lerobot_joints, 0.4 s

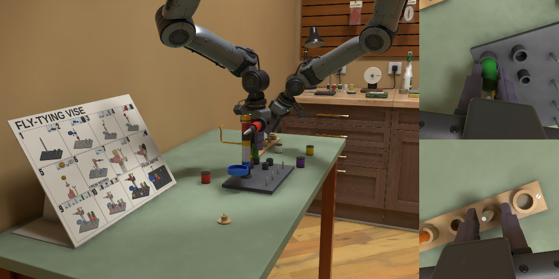R joints 28 17 -40 52 -31 -28 29, 584 -146 63, 40 28 -87, 58 -82 0, 31. L joints 44 15 -90 78 -64 -40 71, 339 32 76, 1 0 -100, -95 -30 -1, 21. Torso joints 707. Base. Camera -839 594 424, 92 -32 -24, -33 -94 -3
{"right_j1.pos": 28.0, "right_j2.pos": 16.6, "right_j3.pos": -40.2, "right_j4.pos": 51.7, "right_j5.pos": -30.8, "right_j6.pos": -27.6, "right_j7.pos": 29.0, "right_grip.pos": 33, "left_j1.pos": 43.9, "left_j2.pos": 14.6, "left_j3.pos": -90.4, "left_j4.pos": 78.1, "left_j5.pos": -64.5, "left_j6.pos": -40.3, "left_j7.pos": 71.5, "left_grip.pos": 22, "t1.pos": 706.7, "forward.pos": 0.0, "left.pos": 0.0, "turn_left.pos": 0.0}

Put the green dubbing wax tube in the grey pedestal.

{"right_j1.pos": 28.0, "right_j2.pos": 16.6, "right_j3.pos": -40.2, "right_j4.pos": 51.7, "right_j5.pos": -30.8, "right_j6.pos": -27.6, "right_j7.pos": 29.0, "right_grip.pos": 33, "left_j1.pos": 43.8, "left_j2.pos": 14.4, "left_j3.pos": -90.5, "left_j4.pos": 77.5, "left_j5.pos": -64.3, "left_j6.pos": -40.0, "left_j7.pos": 71.1, "left_grip.pos": 17, "t1.pos": 706.7, "forward.pos": 0.0, "left.pos": 0.0, "turn_left.pos": 0.0}
